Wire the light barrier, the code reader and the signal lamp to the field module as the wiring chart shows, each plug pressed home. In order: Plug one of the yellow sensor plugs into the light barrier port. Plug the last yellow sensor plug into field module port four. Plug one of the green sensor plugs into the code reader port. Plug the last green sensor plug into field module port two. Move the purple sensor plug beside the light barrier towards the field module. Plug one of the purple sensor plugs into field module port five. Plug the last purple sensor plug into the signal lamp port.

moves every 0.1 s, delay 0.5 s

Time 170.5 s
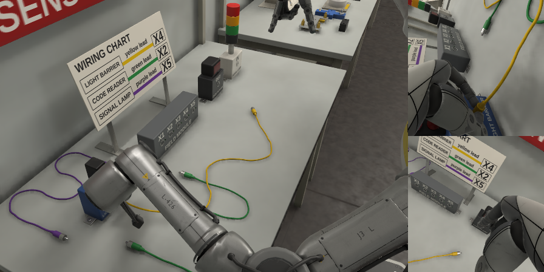C539 R560603500504597475409514540071t509490633i517608636m507547580r489543571e643573560 L442671401453586521458499409001t518461622i519436623m507451567r489453560e525630320

R487479470446531469500e501519504 Lt501490496i501507497
R475477482444536463500e500520504
R463480496443539458500e498520503
R454488508444540456500e495519502
R450500518448540457500
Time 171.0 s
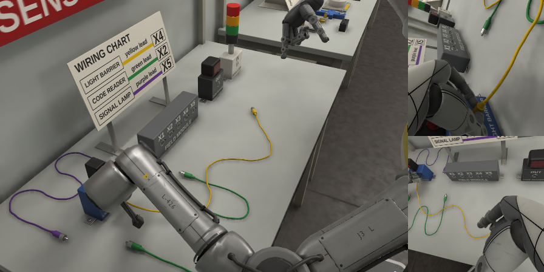C539 R563604475509561421427558537071t509490633i517608636m507547580r489543571e642579561 L442671401453586521458499409001t518461622i518436623m507451567r489453560e525630320

R452511523453538460500
R458520525456537463500
R465527527460536466500
R472534527463536468500
R480541526464536470500e484513499
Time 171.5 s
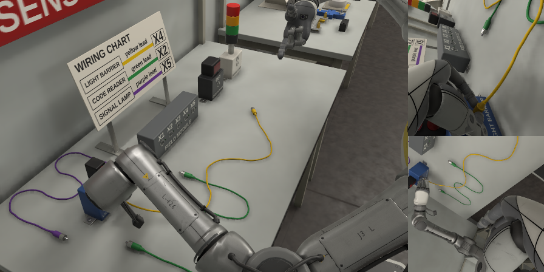C539 R544589465448472419501594466071t509490633i517608636m507547580r489543571e641588563 L442671401453586521458499409001t518461622i519436623m507451567r489453560e525630320

R488546526466535472500e484513497
R497548525469535474500e485511498
R504550524472535476500e485510496
R511549522475535478500e484508497 Lt502489495i502508496
R517547519478533481500e485508497 Lt501490496i501507497
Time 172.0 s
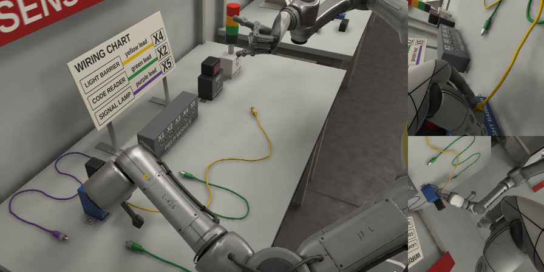C539 R519602482400493495502535406071t509490633i517608636m507547580r489543571e635595563 L442671401453586521458499409001t518461622i519436623m507451567r489453560e525630320

R521543517482532483500e486507496 Le498501503
R524538516486530485500e485506496
R525533513489528488500e487507496
R525528511492525490500e488507496
R523523510494522491500e488503496
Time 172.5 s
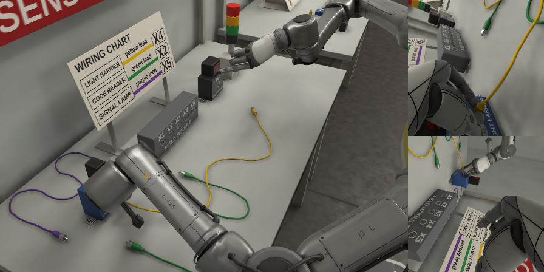C539 R518631497425550543446492416071t509490633i517608636m507547580r489543571e628601561 L442671401453585521458499409001t518461622i519436623m507451567r489453560e525629320

R521518508496519493500e489503496
R518513507498515495500e492504497
R514509505499511496500e494503498
R510506503499508497500e494501498
R506502502500505499500 Lt502489495i502508497
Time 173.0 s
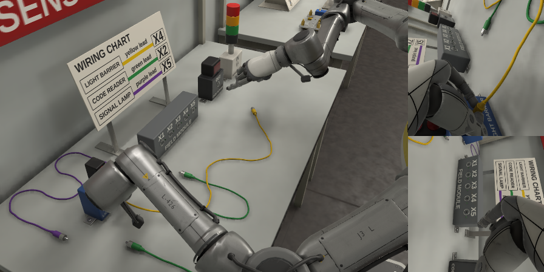C539 R532652506469577555409493458071t509490633i517608636m507547580r489543571e623605560 L442671401453586521458499409001t518461622i519436623m507451567r489453560e525629320

Lt502490496i501507498
R501499500
Li501507497
hold
hold
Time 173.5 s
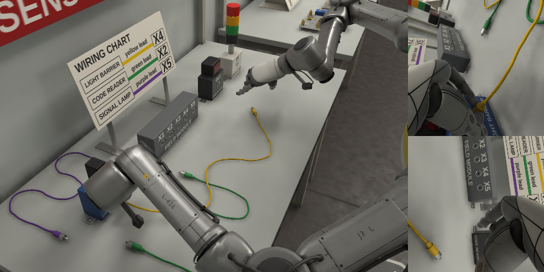C539 R541660510490582556402500483071t509490633i517608636m507547580r489543571e620606559 L442671401453586521458499409001t518461622i519436623m507451567r489453560e525630320

hold
hold
R502499501
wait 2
R501502500t500503501i499502500 Lt502491496i501506497
R501505500t501506501i499499500 L501499501t501496499i501503499
R501506500t501509501i499495500 Lt500501500i500500501
R502507500t502510500i500491500 Li500499500
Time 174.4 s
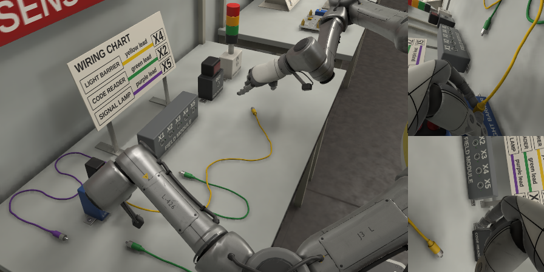C539 R541660510491582557401500484071t509490633i517608636m507547580r489543571e620606559 L442671401453586521458499409001t518461622i519436624m507451567r489453560e525630320

R502509500t501509500i500490500 Lt500501500
R501510500t501509499i500490498 Lt500501500i500499500
R500510500t502510495i500490494 Lt500502500i500498500
R501509500t502510492i500490491 L501498500t499507500i499494500m500501502r500501502
R501508500t502510490i500490490 L503492499m500501506r500502505
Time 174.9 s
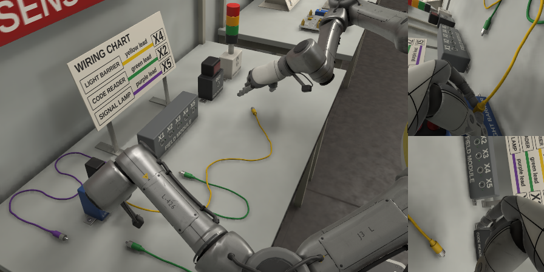C539 R541662510491582557401500484065t510496634i516606636m507547580r489543571e620607559 L442671401453586521458499409002t518461622i519435624m507451567r489453560e525630320

R501507500t502510492i500490493 L506484497i499497500r501503507
R502506500t502510496i501490497 L510475495m500500507r500502507
R502506499t501508498i501490499 L515469492m500500506r500501506
R502505499i501495500 L523468488501501500500m500501506
R501504500i501495500 L529469484501502499500r500500502
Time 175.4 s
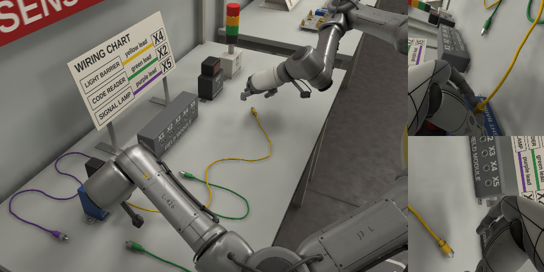C539 R541667510491582557401500484042t512510632i516590632m507547580r489543571e620611558 L442671401453586521458499409005t517464622i519433624m507451567r489453560e525630320

R501503500t500503500 L531472483m500500502r500500501
R501502500 L530477484500502499500
R501501500t501504500 L526481486
Rt500501500i500498500 L521483489500502499500
Rt500504499i500494498m500500498r500500498 L516486492
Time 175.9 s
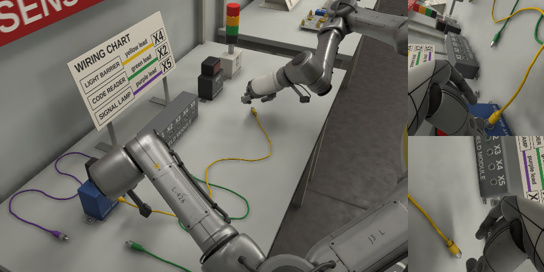C539 R541671510491582557401500484019t515525622i517573623m507547580r489543571e620614558 L449658398452585521458499409013t516469622i518429624m507453578r489457570e527624312

Rt500502500i499500500m499500500r500500501 L512490494501501499500
Rm500500501r500500501 L507493497
Rm500500501r500500501 L503497499
Ri500501500
hold
